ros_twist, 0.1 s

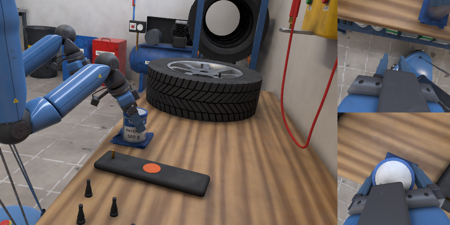R 476 -164 66, 45 -12 -88, -26 -97 0, 92. L 417 97 107, 29 -29 -91, -71 -71 0, 32. Camera -23 -949 454, 59 73 -35, 79 -60 9

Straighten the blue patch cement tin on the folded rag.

right_twist: {linear: {x: 0.000, y: 0.000, z: 0.000}, angular: {x: 0.00, y: 0.00, z: 0.00}}
right_gripper: {position: 0.088}
left_twist: {linear: {x: 0.000, y: 0.000, z: 0.000}, angular: {x: 0.00, y: 0.00, z: 0.00}}
left_gripper: {position: 0.032}
